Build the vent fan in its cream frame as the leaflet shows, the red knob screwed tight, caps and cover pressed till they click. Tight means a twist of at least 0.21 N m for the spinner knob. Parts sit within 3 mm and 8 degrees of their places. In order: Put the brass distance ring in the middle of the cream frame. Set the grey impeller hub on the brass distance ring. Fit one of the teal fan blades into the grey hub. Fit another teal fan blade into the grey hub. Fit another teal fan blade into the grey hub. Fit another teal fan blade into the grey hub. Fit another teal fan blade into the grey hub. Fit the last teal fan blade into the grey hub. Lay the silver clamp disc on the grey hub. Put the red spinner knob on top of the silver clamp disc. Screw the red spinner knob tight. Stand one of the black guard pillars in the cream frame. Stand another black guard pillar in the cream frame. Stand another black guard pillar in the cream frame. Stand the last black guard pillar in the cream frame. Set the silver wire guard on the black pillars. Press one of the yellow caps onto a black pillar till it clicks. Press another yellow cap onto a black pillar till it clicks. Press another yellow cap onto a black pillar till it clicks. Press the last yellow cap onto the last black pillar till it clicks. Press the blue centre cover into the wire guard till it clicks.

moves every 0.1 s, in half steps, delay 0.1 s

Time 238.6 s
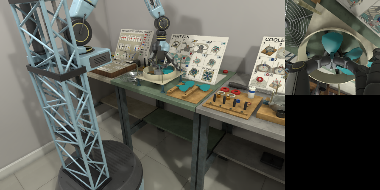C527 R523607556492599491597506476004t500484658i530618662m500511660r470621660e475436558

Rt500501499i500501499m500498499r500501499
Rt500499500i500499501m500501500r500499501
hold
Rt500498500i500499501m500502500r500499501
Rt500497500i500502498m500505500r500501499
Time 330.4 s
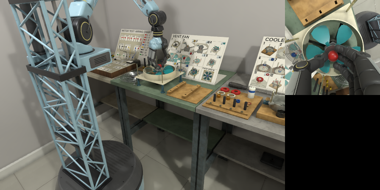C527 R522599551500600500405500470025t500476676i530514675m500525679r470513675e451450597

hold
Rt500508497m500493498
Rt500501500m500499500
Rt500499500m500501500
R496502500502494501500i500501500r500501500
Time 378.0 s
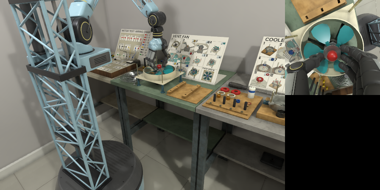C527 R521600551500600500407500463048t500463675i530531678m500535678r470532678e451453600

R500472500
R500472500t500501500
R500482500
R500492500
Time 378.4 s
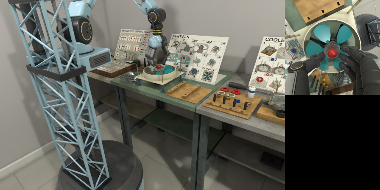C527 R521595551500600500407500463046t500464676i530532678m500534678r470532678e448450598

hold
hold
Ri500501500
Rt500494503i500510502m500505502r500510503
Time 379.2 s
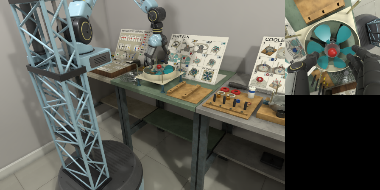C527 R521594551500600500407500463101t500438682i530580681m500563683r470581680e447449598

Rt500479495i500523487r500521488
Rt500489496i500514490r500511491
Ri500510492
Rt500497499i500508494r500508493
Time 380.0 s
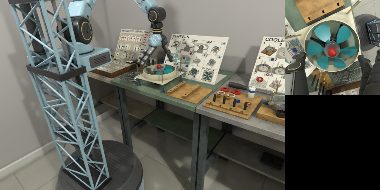C527 R521594551500600500407500463152t500407676i530625657m500590678r470624657e447449598

Re510494506
Re513490505
Re516488504
Re516488504
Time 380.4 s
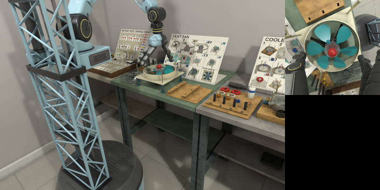C527 R521594551500600500407500463152t500407676i530625657m500590678r470625657e449448599

Re518488505
Re519486506
Re521486507
Re524484506
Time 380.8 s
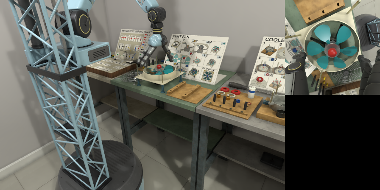C527 R521594551500600500407500463152t500407676i530625657m500590678r470625657e452446600

R500500500e524484506
Re526484507
Re526484507
Re526484507
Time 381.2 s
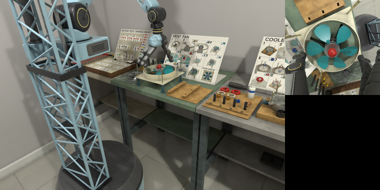C527 R521594551500600500407500463152t500407676i530625657m500590678r470625657e457443602

Re526486507
Re526484507
Re527484506
Re526486507
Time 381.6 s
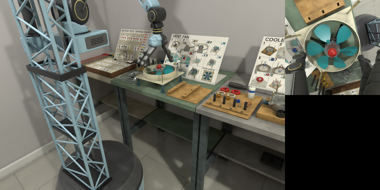C527 R521594551500600500407500463152t500407676i530625657m500590678r470625657e463440604

Re526486507
Re526488507
Re524488506
Re521490507
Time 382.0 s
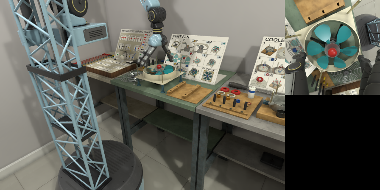C527 R521594551500600500407500463152t500407676i530625657m500590678r470625657e468438605

Re519490506
R500498500e519492506
Re519492506
Re519492506
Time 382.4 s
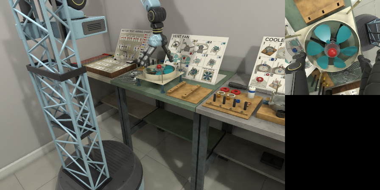C527 R521594551500600500407500463152t500407676i530625657m500590678r470625657e472436606

Re519494506
Re517494507
Re517494507
Re517494507
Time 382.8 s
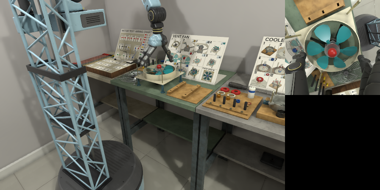C527 R521594551500600500407500463152t500407676i530625657m500590678r470625657e476435608

Re517494507
Re515496506
R498498499e512496507
Re512496507
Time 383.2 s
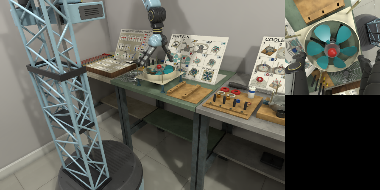C527 R521595551500600500407500463152t500407676i530625657m500590678r470625657e480434609

Re512496507
Re510498506
Re507498504
Re505496503
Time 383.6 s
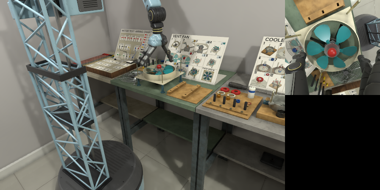C527 R521594551500600500407500463152t500407676i530625657m500590678r470625657e482433610

R501498498e505496503
Re503496502
Re503498502
hold
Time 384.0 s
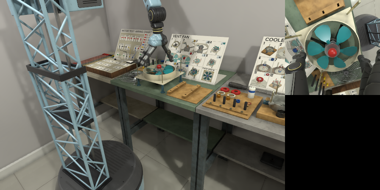C527 R521594551500600500407500463152t500407676i530625657m500590678r470625657e483433611

Re501496503
hold
hold
hold
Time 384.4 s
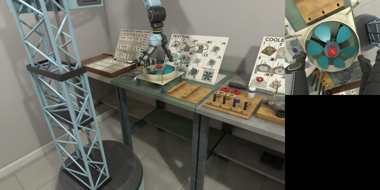C527 R521594551500600500407500463152t500407676i530625657m500590678r470625657e484433611

hold
R509498521500492500500t500503500m500497500
R517498544500482500500t500507500m500494500
R516500562500476500500t500509500m500491500
R508504564498476499500t500510499m500490499e463500525
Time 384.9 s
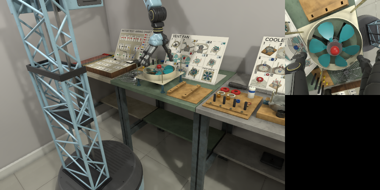C527 R523594555500600501409500457152t500411676i530625657m500586679r470625657e482432612

R499506568500478500500t500510499m500490499e459502528
R491506569500480500500t500508500m500490500e457502528
R490506570500480500500t500507500m500490500
R489508569500480500500t500506500m500489500
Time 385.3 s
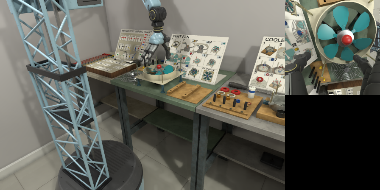C527 R523595569500600500417500444126t500423676i530625657m500573678r470625657e475432617

R489510569501480498500t500507500m500489500
R487510568501480498500t500507499m500489500
R488508567500482500500t500508499m500489500e460506521
R490508568500482500500t500508500m500489500e458508522
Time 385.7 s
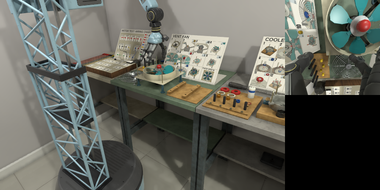C527 R521597583500600500426500432105t500431676i530625657m500560678r470625657e467432621

R491510569500480500500t500509500m500489500
R490510570500480500500t500509500m500489500
R490508570502480501500t500509500m500489500
R491508569502480501500t500509500m500488500
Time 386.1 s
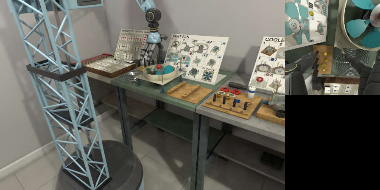C527 R519599598500600499436499423082t500440676i530625657m500546678r470625657e459434625

R493508570501482498500t500509500m500488500e466512515
R493510570501482498500t500510500m500488500e462518518
R491514569500480500500t500511500m500489500
R491518566500480500500t500511500m500495500
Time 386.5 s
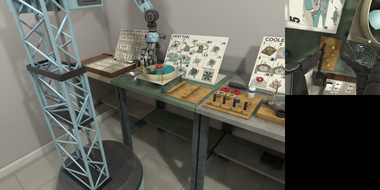C527 R517601612500600500448500415058t500450676i530625657m500532678r470625657e452437628

R492520560500482500500t500512500m500496500
R491518548503486499500t500512500
R494512527503492499500t500512500
Rt500503499i500499500m500495499
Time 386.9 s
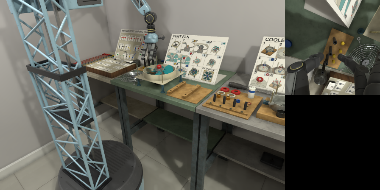C527 R515605624500600500459500409038t500463676i530625657m500525678r470625657e448441631

Rt500509497i500495504m500484494r500495504
R500498500500500500500t500503500i500501500m500501500r500501500
Rt500503501r500501499
Rt500502500i500501499m500502501r500501499
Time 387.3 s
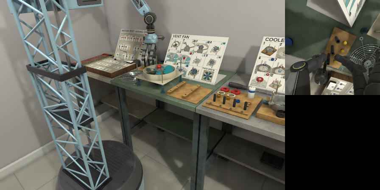C527 R515605625500600500460500408020t500472675i530622659m500516675r470622659e448442631

R500502500t500501500i500501499m500503501r500501499
R503516499t500501500
R505532498e508532502
R504536497
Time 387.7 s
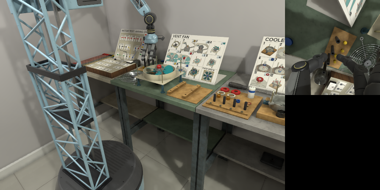C527 R515606625500600500460500408026t500473675i530624657m500523678r470624657e448443631

R501528498m500501500
R500514500
hold
hold
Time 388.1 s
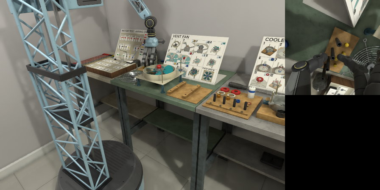C527 R516612625500600500460500408027t500473675i530625657m500524678r470624657e449448631

hold
Rt500503500m500497500
Rt500504500m500495500
Rt500504500
Rt500504500m500495500
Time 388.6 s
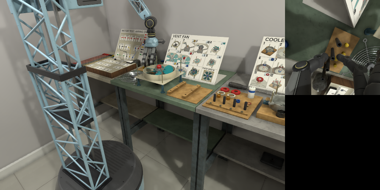C527 R516612625500600500460500408021t500476675i530625657m500521678r470624657e450448631

Rt500504500m500495500
Rt500504500m500495500
Rt500504500m500495500
Rt500504500m500495500
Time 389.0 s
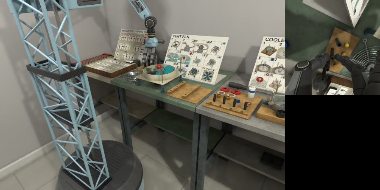C527 R516612625500600500460500408012t500480675i530625657m500516678r470624657e450448631

Rt500501500i500500501m500497499r500500501
Rt500503499i500496504m500493497r500496504
Rt500506497i500493506m500489494r500493506
Ri500490508m500489495r500493506
Rt500508497i500491507m500489496r500492506
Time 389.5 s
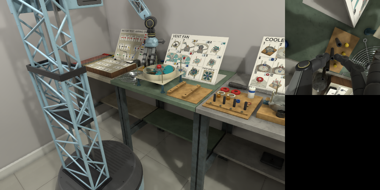C527 R516612625500600500460500408009t500481676i530620661m500514678r470621660e449448631

R501490498i500494504r500492506
R500474500r500492506
R500456496t500507498i500499500r500492505
R501448487500502500500r500492505e490458497
